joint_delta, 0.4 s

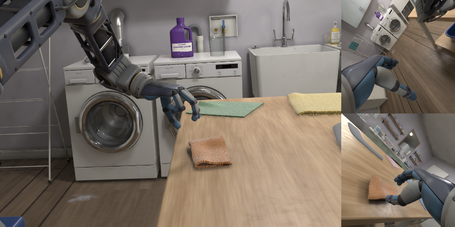R joints 17 56 10 75 111 -87 -42, 716 -426 76, -14 -44 -89, -42 -79 45, 40, tips 13 13 104, 20 66 105, 5 65 105, -9 34 55. L joints 2 9 31 117 134 -29 -117, 641 -41 215, 0 0 -100, -100 0 0, 81, tips 13 10 103, 18 -89 104, 3 -89 105, -11 -90 102. Torso joints 523. Camera -290 -481 318, 97 9 -22, 7 -100 -6

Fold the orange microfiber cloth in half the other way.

R542510528410612445499500t500500500i500500500m500500500r500500500
